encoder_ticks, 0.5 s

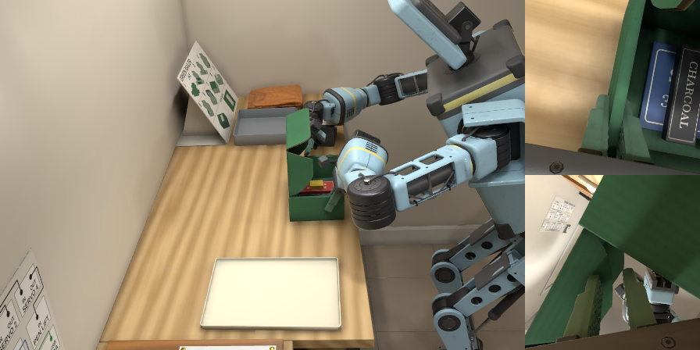R joints 89 36 -68 84 -33 47 -129, 562 -27 120, -1 99 -11, -71 -8 -70, 22. L joints 111 45 -93 132 -127 91 99, 457 174 49, 44 7 -90, 18 -98 1, 9. Torso joints 366. Base. Camera 266 1580 970, 23 -84 -50, -97 -22 -7
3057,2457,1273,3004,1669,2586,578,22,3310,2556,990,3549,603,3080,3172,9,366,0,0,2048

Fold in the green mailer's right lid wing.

3084,2397,1254,2948,1683,2555,563,22,3308,2549,985,3543,598,3083,3170,0,365,0,0,2048
